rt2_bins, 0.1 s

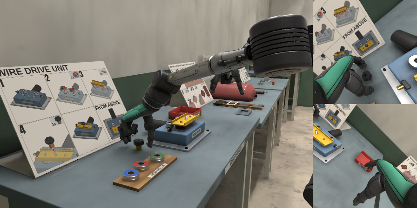R 493 -65 137, 0 0 -100, 98 22 0, 96, tips 15 -12 123, 24 105 124, 6 106 125, -10 40 67, -21 39 60. L 590 390 29, 1 -3 -100, -99 -14 -1, 66, tips 15 -7 124, 24 -88 125, 6 -87 125, -10 -40 62, -22 -39 56. Base. Camera 57 1016 319, 58 -79 -20, -80 -59 0

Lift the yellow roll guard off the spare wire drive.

0 128 128 128 128 128 128 0 128 128 128 128 128 128 128 128 128 128 128 128 128 128 128 128 128 128 128 128 128 79 128 128 128 128 128 128 128 128 128 128 128 128 128 128 129 128 128 128
